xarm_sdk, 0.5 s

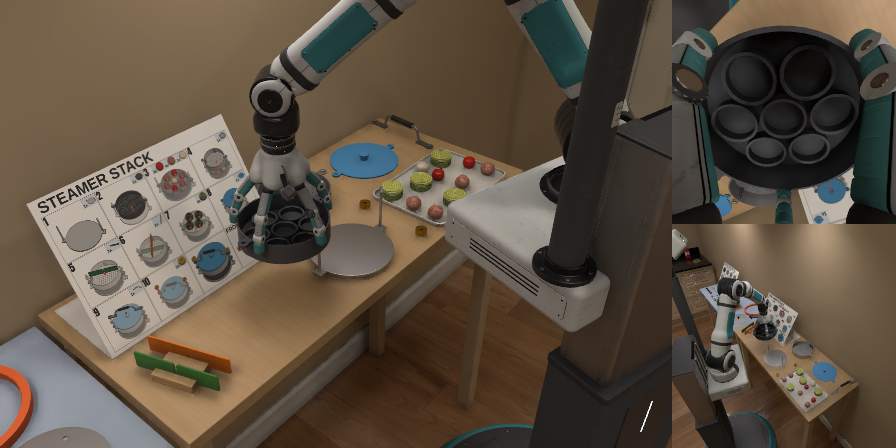R 387 402 1047, 0 0 -100, 97 26 0, 158, tips 0 -92 145, 87 -29 145, 53 73 146, -53 72 146, -86 -29 145. Base. Camera -522 874 1763, 68 -44 -58, -55 -83 -2
arm.set_servo_cartesian([387.3, 402.0, 1046.7, 179.8, -0.2, 105.1])
arm.set_gripper_position(850)
arm.move_thumb(0.0, -92.4, 144.7)
arm.move_index(87.1, -28.7, 145.0)
arm.move_middle(52.9, 72.6, 145.8)
arm.move_ring(-52.7, 72.4, 146.1)
arm.move_little(-86.3, -28.5, 145.5)
base.move(0.0, 0.0, 0.0)

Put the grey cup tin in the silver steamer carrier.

arm.set_servo_cartesian([403.4, 288.7, 1047.7, 179.9, 0.1, 105.3])
arm.set_gripper_position(809)
arm.move_thumb(0.0, -76.3, 149.7)
arm.move_index(61.1, -21.1, 152.0)
arm.move_middle(38.9, 51.7, 151.8)
arm.move_ring(-39.1, 52.5, 152.1)
arm.move_little(-60.3, -21.3, 152.4)
base.move(-0.1, 0.1, 0.0)
